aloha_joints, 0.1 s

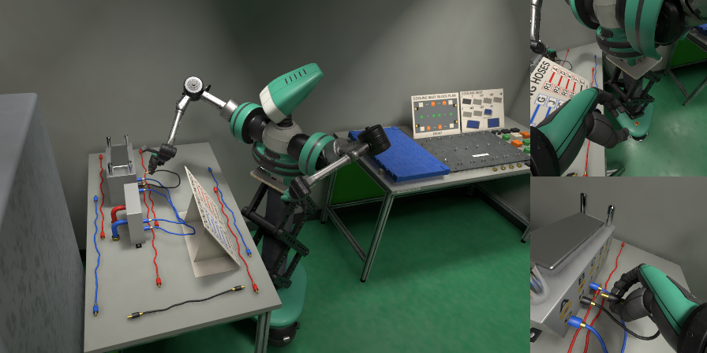R joints -30 122 3 113 -107 83 -9, 381 -509 982, 24 -22 -94, -54 -84 6, 13, tips 15 31 124, 24 58 126, 6 60 125, -10 43 56, -22 42 51. L joints -2 132 0 117 -20 88 94, 254 291 1143, -35 20 -91, 32 94 9, 29, tips 15 -25 124, 24 -69 125, 7 -68 125, -10 -40 66, -21 -39 60. Torso joints 321. Base. Camera 1307 917 2093, -65 -51 -56, -65 76 8
[-0.035, 2.298, 0.001, 2.050, -0.351, 1.537, 1.646, 0.30, 0.015, -0.025, 0.124, 0.024, -0.069, 0.125, 0.007, -0.068, 0.125, -0.010, -0.040, 0.066, -0.021, -0.039, 0.060, -0.525, 2.136, 0.060, 1.977, -1.867, 1.447, -0.164, 0.14, 0.015, 0.031, 0.124, 0.024, 0.058, 0.126, 0.006, 0.060, 0.125, -0.010, 0.043, 0.056, -0.022, 0.042, 0.051, 0.321, 0.000, 0.000, 0.000]

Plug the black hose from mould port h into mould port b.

[-0.035, 2.298, 0.001, 2.049, -0.351, 1.537, 1.646, 0.30, 0.015, -0.025, 0.124, 0.024, -0.069, 0.125, 0.007, -0.069, 0.125, -0.010, -0.040, 0.066, -0.021, -0.040, 0.059, -0.526, 2.137, 0.061, 1.976, -1.866, 1.448, -0.165, 0.00, 0.018, 0.045, 0.120, 0.022, 0.050, 0.123, 0.006, 0.055, 0.123, -0.010, 0.044, 0.055, -0.022, 0.042, 0.051, 0.321, 0.000, 0.000, 0.000]
